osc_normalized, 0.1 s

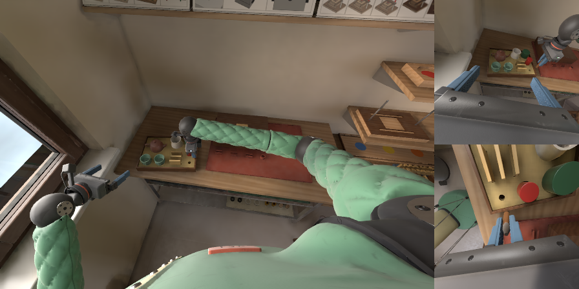R 665 -16 111, 0 0 -100, 97 -25 0, 14. L 532 296 286, 78 -37 -50, -43 -90 0, 110. Base. Head -13 52. Camera 133 -16 865, 59 -14 -79, -22 -97 0

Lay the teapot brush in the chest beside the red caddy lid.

[0.010, 0.064, -0.030, 0.000, 0.000, 0.000, 0.83, 0.000, 0.002, -0.001, 0.000, 0.000, 0.000, -1.00, 0.000, 0.000, 0.000, 0.000, 0.000]
